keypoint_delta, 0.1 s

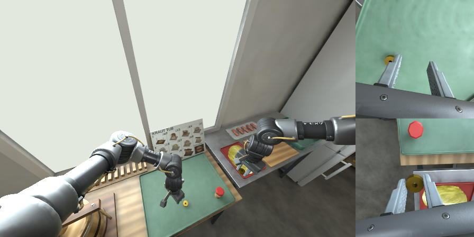R 333 593 314, 0 100 0, -54 -1 84, 29. L -20 772 253, 0 100 0, -68 0 74, 46. Base. Camera 862, 0 62 79, 100 0 0

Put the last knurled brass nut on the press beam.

R521477505486500523517500476 L543531495499499502500500503 B500500500
